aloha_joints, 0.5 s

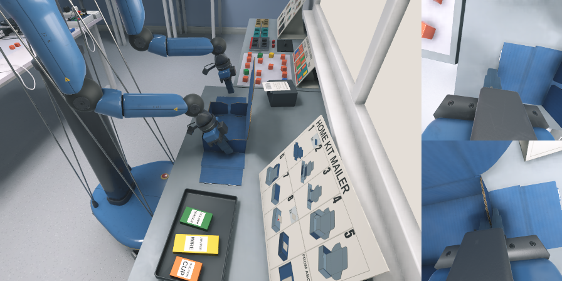R joints -24 -2 81 -14 -50 28, 495 -76 20, 53 3 -85, 4 -100 0, 7. L joints 17 -3 89 4 -71 -14, 451 319 30, 26 2 -97, 6 -100 0, 0. Torso joints 755. Base. Camera 584 -740 675, -17 72 -67, 98 19 -4
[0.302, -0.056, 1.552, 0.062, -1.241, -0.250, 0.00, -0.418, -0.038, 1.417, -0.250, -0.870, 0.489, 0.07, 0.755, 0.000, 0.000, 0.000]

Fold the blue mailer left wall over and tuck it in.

[0.278, -0.017, 1.445, 0.053, -1.179, -0.237, 0.00, -0.412, -0.023, 1.356, -0.259, -0.831, 0.498, 0.00, 0.754, 0.000, 0.000, 0.001]
